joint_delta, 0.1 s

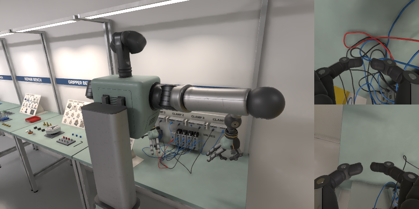R joints 67 111 -88 136 -66 -8 2, 253 -467 221, 7 3 -100, -35 94 0, 12, tips 0 -16 129, 23 102 129, 0 14 131, -23 103 129. L joints 66 31 -98 116 -63 -22 13, 343 15 112, -6 -29 -96, 89 41 -18, 11, tips 0 15 129, 23 -103 129, 0 -14 131, -23 -103 129. Torso joints 924. Base. Camera -587 -534 793, 83 47 -31, 48 -87 -5

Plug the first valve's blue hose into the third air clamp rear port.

R500500500500500500500499t500500500i500500501m500500500r500500500 L493531475495521487384499t500500500i500500500m500500500r500500500 B500500500
